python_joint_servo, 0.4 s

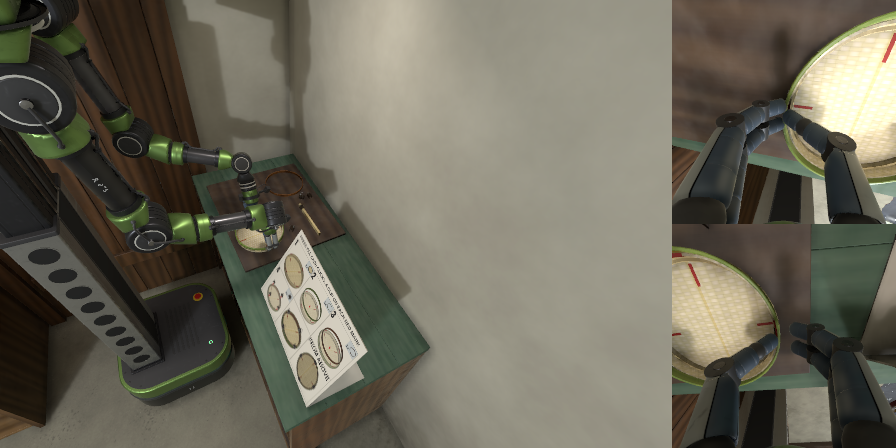R joints -1 4 78 40 -83 84, 474 -146 72, 0 -1 -100, 2 -100 1, 12, tips 0 -15 145, 12 14 146, -12 14 146. L joints -20 6 73 30 -69 103, 468 48 55, 0 17 -99, 2 -99 -17, 0, tips 0 7 144, 12 -6 146, -12 -6 146. Torso joints 816. Base. Camera 253 -890 1035, 38 56 -74, 88 -47 10
right.servo_j([-0.015, 0.063, 1.354, 0.695, -1.456, 1.463])
right.gripper.move(0.012)
right.move_thumb(0.000, -0.015, 0.145)
right.move_index(0.012, 0.014, 0.146)
right.move_middle(-0.012, 0.014, 0.146)
left.servo_j([-0.351, 0.113, 1.267, 0.524, -1.212, 1.796])
left.gripper.move(0.000)
left.move_thumb(0.000, 0.007, 0.144)
left.move_index(0.012, -0.006, 0.146)
left.move_middle(-0.012, -0.006, 0.146)
torso.move(0.816)
base.move(0.000, 0.000, 0.000)

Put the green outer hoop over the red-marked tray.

right.servo_j([-0.061, 0.069, 1.317, 0.704, -1.402, 1.478])
right.move_thumb(0.000, -0.016, 0.146)
right.move_index(0.012, 0.015, 0.147)
right.move_middle(-0.012, 0.015, 0.147)
left.servo_j([-0.302, 0.097, 1.284, 0.625, -1.228, 1.723])
left.gripper.move(0.002)
left.move_thumb(0.000, 0.012, 0.144)
left.move_index(0.012, -0.010, 0.146)
left.move_middle(-0.012, -0.010, 0.146)
